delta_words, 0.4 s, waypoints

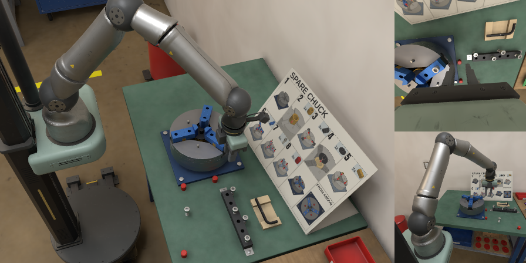R 112 993 721, 0 100 0, 31 0 -95, 25. Base. Camera 1140, 1 78 63, 100 -1 0

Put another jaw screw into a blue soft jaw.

R right 16 down 70 near 56 tipaway 0 open 3 B500501500
